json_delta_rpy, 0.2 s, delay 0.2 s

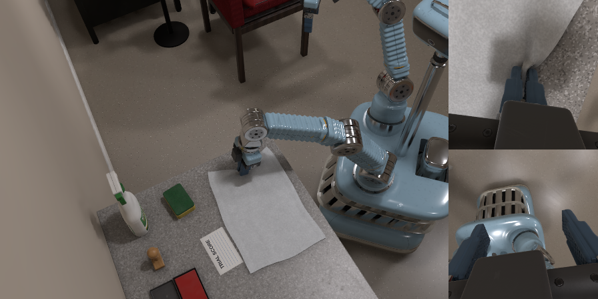R 424 -203 961, 0 0 -100, 0 -100 0, 94. L 474 481 927, 16 14 -98, 68 -73 0, 8. Camera 166 1154 2188, 26 -48 -84, -94 -34 -10

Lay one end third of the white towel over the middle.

{"right": {"position": {"x": -0.4, "y": -0.1, "z": 0.2}}, "left": {"position": {"x": -2.3, "y": 3.2, "z": 8.6}, "rotation": {"roll": -4.1, "pitch": -3.5, "yaw": 0.2}, "grip": 0.04}}
